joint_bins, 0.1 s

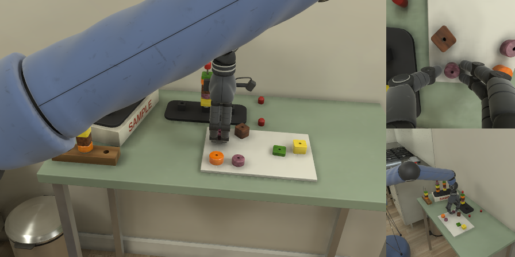R joints -30 119 11 107 -63 18 -53, 619 -637 32, -3 0 -100, -100 9 3, 35, tips 0 -29 176, 15 28 178, -15 29 178. Torso joints 605. Base. Camera -336 -565 674, 83 0 -56, 1 -100 1

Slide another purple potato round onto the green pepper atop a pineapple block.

128 128 128 128 128 128 128 56 128 128 128 128 128 128 128 128 128 128 128 128 128
